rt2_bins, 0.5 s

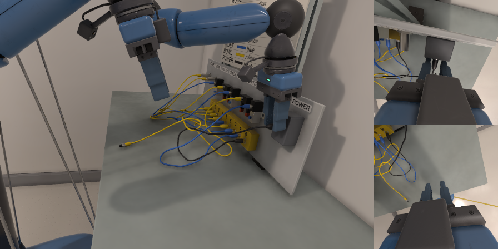R 372 -76 255, 38 4 -93, 9 -100 0, 23. L 641 9 186, 20 5 -98, 24 -97 0, 26. Base. Camera 405 -489 362, 5 92 -38, 99 -1 12

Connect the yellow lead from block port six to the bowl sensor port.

0 128 128 128 128 128 128 192 96 132 149 132 130 95 185 128 128 128
